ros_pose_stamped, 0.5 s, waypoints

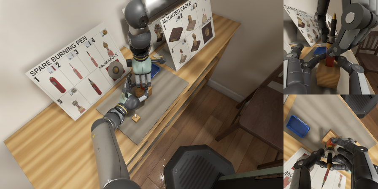R 562 -23 156, 1 -2 -100, -73 68 -2, 35, tips 0 -27 145, 23 25 147, 0 25 147, -23 25 147. L 560 -19 109, 11 -99 -9, -99 -11 1, 16, tips 0 17 144, 23 -78 145, 0 -16 146, -23 -84 143. Base. Camera 266 284 717, 37 -37 -85, -75 -66 -5
right_pose: {position: {x: 0.5616, y: -0.0227, z: 0.1555}, orientation: {x: 0.399, y: -0.917, z: 0.010, w: 0.000}}
right_gripper: {position: 0.0345}
right_thumb: {thumb_x: 0.0000, thumb_y: -0.0269, thumb_z: 0.1448}
right_index: {index_x: 0.0230, index_y: 0.0247, index_z: 0.1466}
right_middle: {middle_x: 0.0000, middle_y: 0.0253, middle_z: 0.1465}
right_ring: {ring_x: -0.0230, ring_y: 0.0247, ring_z: 0.1466}
left_pose: {position: {x: 0.5605, y: -0.0190, z: 0.1089}, orientation: {x: 0.551, y: -0.488, z: 0.503, w: 0.452}}
left_gripper: {position: 0.0155}
left_thumb: {thumb_x: 0.0000, thumb_y: 0.0167, thumb_z: 0.1439}
left_index: {index_x: 0.0230, index_y: -0.0779, index_z: 0.1446}
left_middle: {middle_x: 0.0000, middle_y: -0.0165, middle_z: 0.1456}
left_ring: {ring_x: -0.0230, ring_y: -0.0835, ring_z: 0.1434}
base: {forward: 0.0000, left: 0.0000, turn_left: 0.000}

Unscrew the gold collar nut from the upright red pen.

right_pose: {position: {x: 0.5608, y: -0.0231, z: 0.1541}, orientation: {x: -0.137, y: -0.991, z: 0.010, w: -0.003}}
right_gripper: {position: 0.0266}
right_thumb: {thumb_x: 0.0000, thumb_y: -0.0249, thumb_z: 0.1448}
right_index: {index_x: 0.0230, index_y: 0.0228, index_z: 0.1466}
right_middle: {middle_x: 0.0000, middle_y: 0.0233, middle_z: 0.1465}
right_ring: {ring_x: -0.0230, ring_y: 0.0228, ring_z: 0.1466}
left_pose: {position: {x: 0.5605, y: -0.0193, z: 0.1089}, orientation: {x: 0.552, y: -0.489, z: 0.503, w: 0.452}}
left_gripper: {position: 0.0005}
left_thumb: {thumb_x: 0.0000, thumb_y: -0.0021, thumb_z: 0.1355}
left_index: {index_x: 0.0230, index_y: -0.0780, index_z: 0.1446}
left_middle: {middle_x: 0.0000, middle_y: 0.0167, middle_z: 0.1276}
left_ring: {ring_x: -0.0230, ring_y: -0.0891, ring_z: 0.1396}
base: {forward: 0.0001, left: 0.0000, turn_left: 0.000}
